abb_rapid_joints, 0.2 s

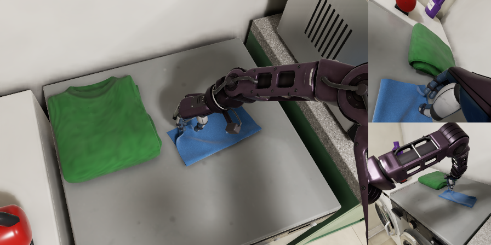R joints -45 119 -3 82 -1 21 107, 480 -460 46, 0 0 -100, 96 28 0, 18, tips 12 24 105, 18 55 106, 4 55 105, -11 55 102, -23 57 91. Torso joints 644. Camera 345 -57 781, 18 -48 -86, -91 -42 4
MoveAbsJ [-44.9,119.2,-3.1,81.6,-0.9,21.2,107.3], vmax, fine, tool0;
g_MoveTo 17.9;
Set_thumb [12.5,24.1,104.7];
Set_index [17.9,54.6,105.6];
Set_middle [3.5,54.7,105.0];
Set_ring [-10.6,54.9,102.2];
Set_little [-23.1,56.9,91.4];
Set_torso [643.7];

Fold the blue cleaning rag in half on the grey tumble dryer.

MoveAbsJ [-38.7,116.9,-8.8,84.8,-2.4,20.8,106.1], vmax, fine, tool0;
Set_thumb [12.6,24.1,104.5];
Set_index [18.3,54.2,105.8];
Set_middle [3.4,55.6,105.4];
Set_ring [-10.5,54.5,102.1];
Set_little [-23.1,56.9,91.3];
